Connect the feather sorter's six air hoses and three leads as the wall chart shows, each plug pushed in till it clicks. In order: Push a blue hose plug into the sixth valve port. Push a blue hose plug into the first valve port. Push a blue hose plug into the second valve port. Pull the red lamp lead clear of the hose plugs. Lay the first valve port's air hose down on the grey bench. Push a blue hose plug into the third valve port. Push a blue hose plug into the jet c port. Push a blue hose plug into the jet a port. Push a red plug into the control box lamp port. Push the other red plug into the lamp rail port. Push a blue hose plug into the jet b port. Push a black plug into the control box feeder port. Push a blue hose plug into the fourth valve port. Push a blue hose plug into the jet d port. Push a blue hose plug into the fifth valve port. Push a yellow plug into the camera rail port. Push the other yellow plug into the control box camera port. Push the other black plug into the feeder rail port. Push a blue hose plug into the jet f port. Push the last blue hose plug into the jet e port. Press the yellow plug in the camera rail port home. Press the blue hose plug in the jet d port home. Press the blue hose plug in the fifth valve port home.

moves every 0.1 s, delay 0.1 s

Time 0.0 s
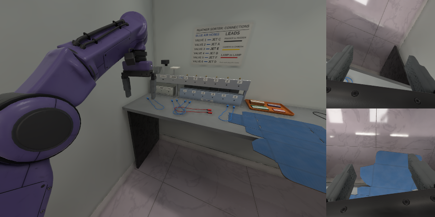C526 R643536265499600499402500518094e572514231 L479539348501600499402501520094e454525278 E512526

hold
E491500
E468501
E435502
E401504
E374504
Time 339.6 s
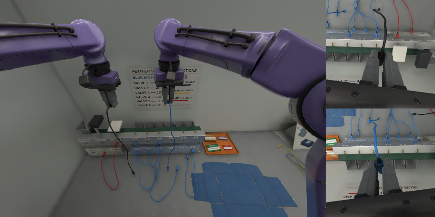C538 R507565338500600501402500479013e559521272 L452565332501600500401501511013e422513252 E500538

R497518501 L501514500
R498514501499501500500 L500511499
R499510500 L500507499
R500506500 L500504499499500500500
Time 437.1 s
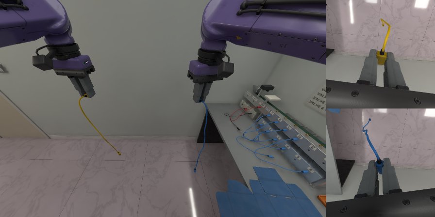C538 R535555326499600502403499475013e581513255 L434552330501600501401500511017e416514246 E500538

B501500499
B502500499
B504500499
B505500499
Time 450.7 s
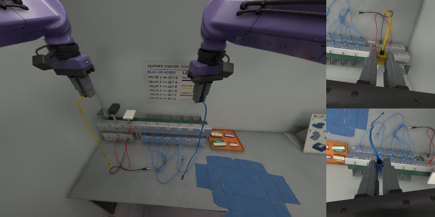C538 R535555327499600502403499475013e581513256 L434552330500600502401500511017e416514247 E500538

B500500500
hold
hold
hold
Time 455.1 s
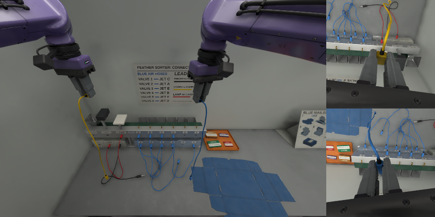C538 R535555326498600502403499475013e580513255 L434552330500600501401500511017e416514246 E500538

hold
hold
hold
hold
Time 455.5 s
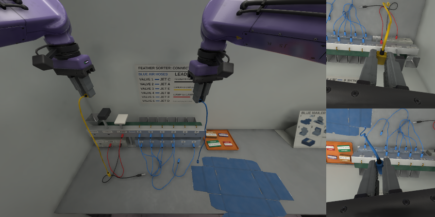C538 R535555326499600502403499475013e581513256 L434552330500600502401500511017e416514247 E500538

hold
hold
hold
hold
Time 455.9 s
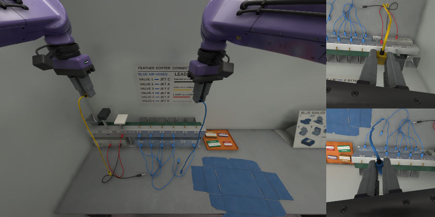C538 R535555327499600503403499475013e581513257 L434552330501600502401500511017e416514248 E500538

hold
hold
hold
hold
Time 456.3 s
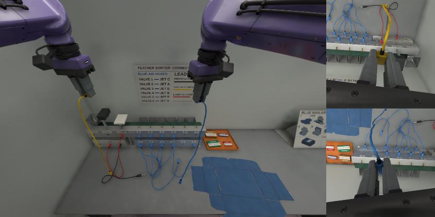C538 R535555326499600502403499475013e581513256 L434552330500600502401500511017e416514247 E500538

hold
hold
hold
hold
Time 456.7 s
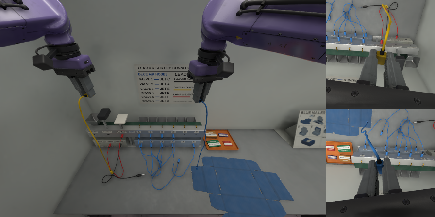C538 R535555327499600502403499475013e581513256 L434552330500600502401500511017e416514247 E500538

hold
hold
hold
hold
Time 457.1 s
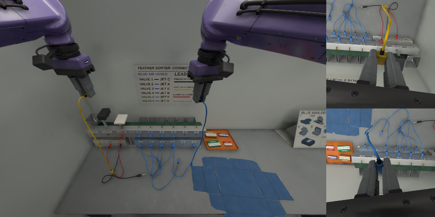C538 R535555327499600502403499475013e581513256 L434552330500600502401500511017e416514247 E500538

hold
hold
hold
hold
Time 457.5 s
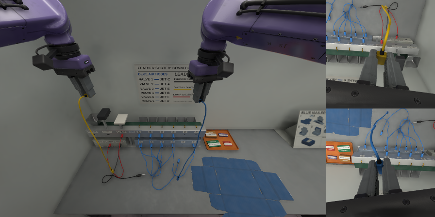C538 R535555327499600502403499475013e581513256 L434552330500600502401500511017e416514247 E500538

hold
hold
hold
hold
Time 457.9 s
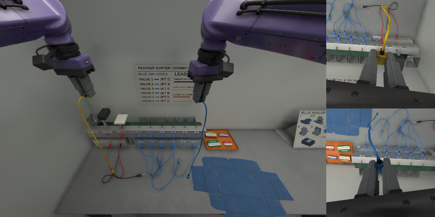C538 R535555327499600502403499475013e581513256 L434552330500600502401500511017e416514247 E500538

hold
hold
hold
hold
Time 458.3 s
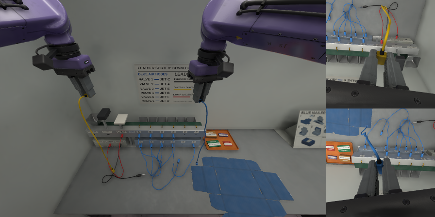C538 R535555327499600502403499475013e581513256 L434552330500600502401500511017e416514247 E500538

hold
hold
hold
hold
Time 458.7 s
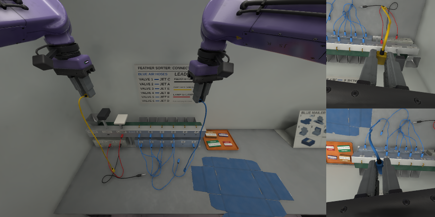C538 R535555327499600502403499475013e581513256 L434552330500600502401500511017e416514247 E500538

hold
hold
hold
hold
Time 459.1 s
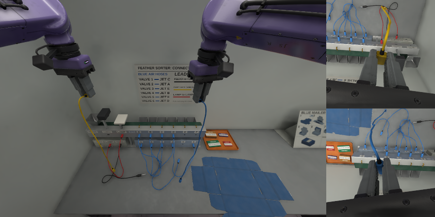C538 R535555327499600502403499475013e581513256 L434552330500600502401500511017e416514247 E500538

hold
hold
hold
hold
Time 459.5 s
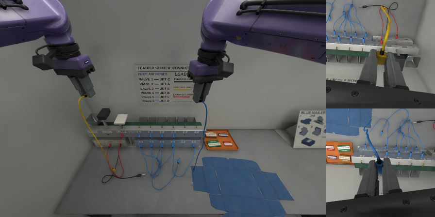C538 R535555327499600502403499475013e581513256 L434552330500600502401500511017e416514247 E500538

hold
hold
hold
hold
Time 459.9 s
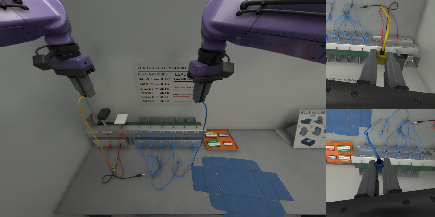C538 R535555327499600502403499475013e581513256 L434552330500600502401500511017e416514247 E500538

hold
hold
R504500501 L496500500
R509500502500501500500e509504504 L492500501
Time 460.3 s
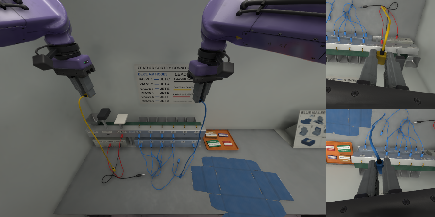C538 R535555327499600502403499475013e581513256 L434552330500600502401500511017e416514247 E500538

R516500505 L485500502
R520500507500502500500e516507506 L481500504
R524500509 L477500506501499500500
R526500510500502500500 L474500507
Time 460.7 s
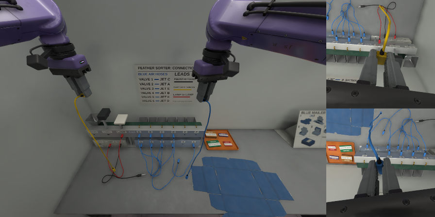C538 R539555328498600502403499476013e585515257 L430552331501600502401500511017e414515248 E500538

R528501511500502500500 L473500507
R528501511500502499500 L473501508
R528502512500502499500 L473501510501499500500
R527502513500502500500 L473502512
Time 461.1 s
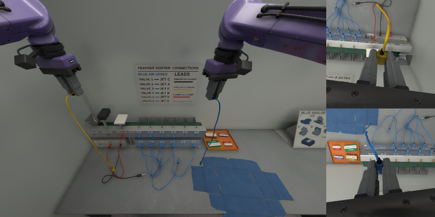C538 R549555332498600502402499478013e589517259 L420552333501600503401501510017e411517249 E500538

R527503513500502500500 L474502514
R527503514500502500500e510508506 L476502515501499500500
R527505515500502499500 L479504517
R526507516500502500500 L481508519
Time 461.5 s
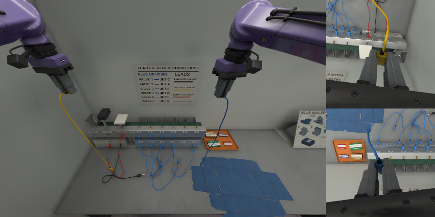C538 R559556337499600502402499481013e592519260 L410553338501600503400501509017e409519253 E500538

R523510517 L483511520
R521511518501502500500 L484514520501499500500
R519514517 L485516519
R519516515 L486518518e495513515
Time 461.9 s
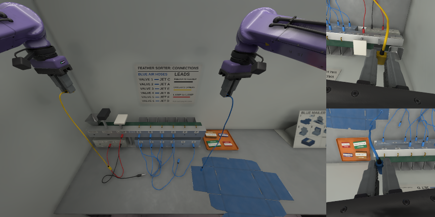C538 R568560343498600502401499483013e594522264 L404557345502600504400501508017e409523260 E500538

R516520512500501500500 L488520514501499501500
R513523510 L490523510
R509527505e510510504 L494525504
R506529501 L496526500500499500500
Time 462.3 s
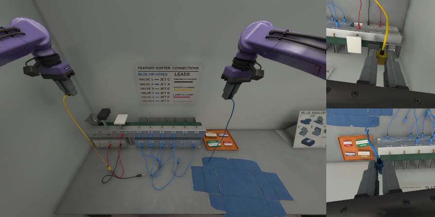C538 R574567348499600502401499484013e596525267 L399564350501600505400500507017e407527265 E500538

R503530497499500499500 L499527497498499500500
R503530495498500499500 L500527496497499500500
R502530494497500500500 L500528496496499500500
R501529494497500500500e511508501 L499528495496499500500
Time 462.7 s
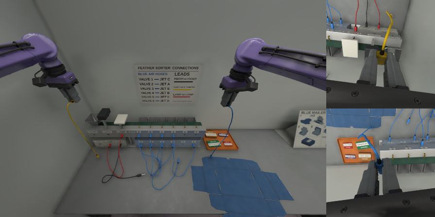C538 R575577348500600501401500484013e600528267 L398574350501600503400500506017e405528264 E500538

R500527491497500500500 L499528493496499500500
R500526486497500500500 L499527490496499500500
R500524480497501500500 L500525486496499500500
R499521477496501500500 L500522482495499500500e491503492
